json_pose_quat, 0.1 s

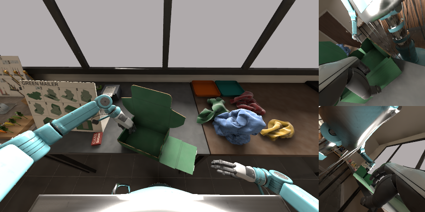R 227 -276 872, 25 72 -64, 21 61 77, 54, tips 15 13 125, 21 81 126, 4 81 125. L 415 175 890, 0 0 -100, 34 94 0, 14, tips 16 -25 124, 21 -54 126, 6 -55 125. Base. Head 0 49. Camera 119 0 1452, 66 0 -75, 0 -100 0
{"right": {"position": [0.227, -0.276, 0.872], "rotation": [0.071, 0.151, 0.894, 0.417], "gripper": 0.054, "thumb": [0.015, 0.013, 0.125], "index": [0.021, 0.081, 0.126], "middle": [0.004, 0.081, 0.125]}, "left": {"position": [0.415, 0.175, 0.890], "rotation": [0.001, 0.172, 0.985, 0.000], "gripper": 0.014, "thumb": [0.016, -0.025, 0.124], "index": [0.021, -0.054, 0.126], "middle": [0.006, -0.055, 0.125]}, "base": [0.000, 0.000, 0.000], "head": [0.002, 0.850]}

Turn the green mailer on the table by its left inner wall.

{"right": {"position": [0.227, -0.276, 0.873], "rotation": [0.072, 0.151, 0.894, 0.416]}, "left": {"position": [0.415, 0.176, 0.884], "rotation": [0.006, 0.172, 0.985, 0.025], "gripper": 0.046, "thumb": [0.015, -0.011, 0.124], "index": [0.021, -0.077, 0.125], "middle": [0.005, -0.075, 0.125]}, "head": [0.004, 0.849]}
